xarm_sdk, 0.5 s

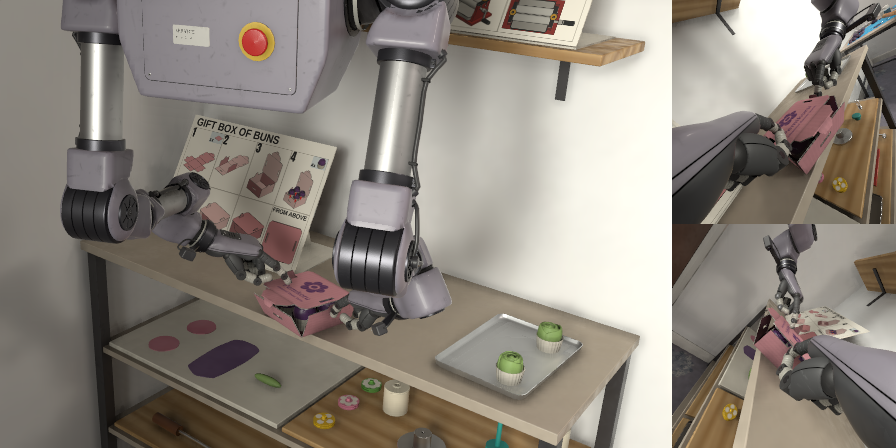R 267 -123 26, 32 18 -93, 49 81 33, 0, tips 32 78 94, 26 110 122, 5 40 64, -11 38 58, -27 36 55. L 322 104 51, 15 -27 -95, -47 83 -31, 0, tips 33 -78 95, 27 -112 121, 5 -40 63, -11 -38 58, -27 -36 55. Base. Camera -1046 -421 764, 90 24 -36, 28 -96 4
right.set_servo_cartesian([266.7, -123.5, 26.2, 160.5, 9.9, 145.0])
right.set_gripper_position(0)
right.move_thumb(32.3, 77.9, 94.4)
right.move_index(26.4, 109.8, 121.8)
right.move_middle(5.0, 40.2, 63.8)
right.move_ring(-11.3, 37.7, 58.4)
right.move_little(-26.9, 36.5, 54.6)
left.set_servo_cartesian([321.8, 103.6, 50.5, -162.0, 0.1, -150.3])
left.set_gripper_position(0)
left.move_thumb(32.7, -77.9, 94.8)
left.move_index(26.6, -111.5, 121.1)
left.move_middle(5.0, -40.3, 63.5)
left.move_ring(-11.3, -37.9, 58.4)
left.move_little(-26.8, -36.1, 54.6)
base.move(0.0, 0.0, 0.0)

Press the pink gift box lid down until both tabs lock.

right.set_servo_cartesian([266.6, -123.8, 24.8, 160.5, 9.8, 145.0])
right.move_thumb(32.3, 77.7, 94.5)
right.move_index(26.5, 110.7, 121.5)
right.move_middle(5.0, 39.8, 64.1)
right.move_ring(-11.0, 37.8, 58.3)
right.move_little(-26.6, 36.6, 54.6)
left.set_servo_cartesian([320.5, 103.7, 45.7, -162.1, 0.1, -150.3])
left.move_thumb(33.0, -78.2, 95.7)
left.move_index(26.1, -106.1, 122.1)
left.move_middle(5.0, -40.3, 63.4)
left.move_ring(-11.1, -38.0, 58.3)
left.move_little(-26.6, -36.3, 55.0)
base.move(0.1, 0.0, 0.0)
